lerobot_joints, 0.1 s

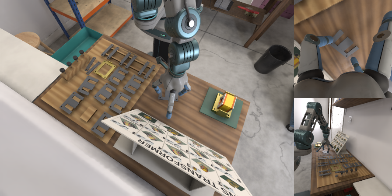R joints -4 -46 24 119 0 36 -64, 442 275 37, 0 0 -100, -41 91 0, 83, tips 0 -51 157, 124 0 139, 0 51 157, -124 0 138. Torso joints 591. Base. Camera 758 335 617, -37 -21 -91, -51 86 1
{"j1.pos": -4.3, "j2.pos": -46.4, "j3.pos": 24.3, "j4.pos": 119.1, "j5.pos": 0.1, "j6.pos": 36.5, "j7.pos": -63.7, "grip.pos": 52, "thumb_x.pos": 0.0, "thumb_y.pos": -50.8, "thumb_z.pos": 157.1, "index_x.pos": 123.6, "index_y.pos": 0.0, "index_z.pos": 138.5, "middle_x.pos": 0.0, "middle_y.pos": 51.4, "middle_z.pos": 157.2, "ring_x.pos": -123.8, "ring_y.pos": 0.0, "ring_z.pos": 138.0, "t1.pos": 591.0, "forward.pos": 0.0, "left.pos": 0.0, "turn_left.pos": 0.0}

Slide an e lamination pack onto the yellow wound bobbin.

{"j1.pos": -4.3, "j2.pos": -46.2, "j3.pos": 26.2, "j4.pos": 119.1, "j5.pos": 0.1, "j6.pos": 34.6, "j7.pos": -63.9, "grip.pos": 52, "thumb_x.pos": 0.0, "thumb_y.pos": -50.6, "thumb_z.pos": 157.1, "index_x.pos": 123.4, "index_y.pos": 0.0, "index_z.pos": 138.0, "middle_x.pos": 0.0, "middle_y.pos": 51.4, "middle_z.pos": 157.1, "ring_x.pos": -123.9, "ring_y.pos": 0.0, "ring_z.pos": 137.9, "t1.pos": 591.0, "forward.pos": -0.1, "left.pos": 0.0, "turn_left.pos": 0.0}
